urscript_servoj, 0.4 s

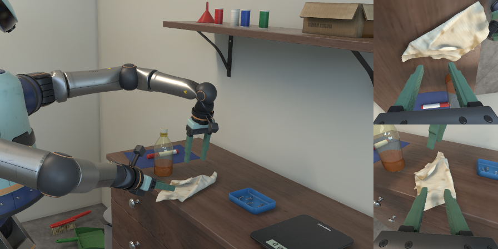R joints 78 0 -111 87 4 -29 -93, 455 231 43, 45 78 -43, 87 -50 0, 34. L joints 97 43 -102 65 -87 96 -28, 519 365 92, -13 14 -98, -76 -65 1, 50. Torso joints 306. Camera 727 -935 581, -17 95 -28, 98 19 3
servoj([1.3685, -0.0048, -1.9318, 1.5117, 0.0722, -0.5042, -1.6198]) # right
rq_move(148) # right
servoj([1.6874, 0.7478, -1.7735, 1.1355, -1.5235, 1.6740, -0.4888]) # left
rq_move(94) # left
set_torso([0.306])

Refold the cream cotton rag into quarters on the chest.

servoj([1.2548, 0.1156, -1.8359, 1.5953, 0.0089, -0.4434, -1.5324]) # right
servoj([1.6904, 0.7742, -1.7812, 1.2186, -1.5410, 1.6764, -0.5236]) # left
rq_move(96) # left
